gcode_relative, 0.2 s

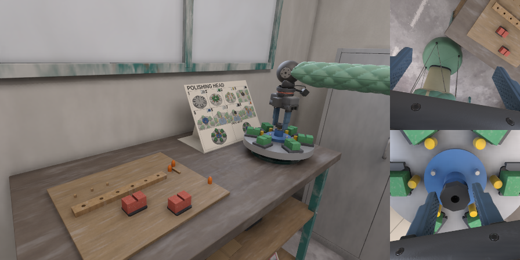R 346 -864 132, -1 0 -100, -76 65 0, 46. L 638 -24 532, 0 0 -100, 0 -100 0, 110. Camera 272 71 401, 42 -84 -33, -89 -46 4

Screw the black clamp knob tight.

T1 G91 G1 X0.7 Y0.4 Z0.0 A0.0 B0.0 C23.9 S46.3
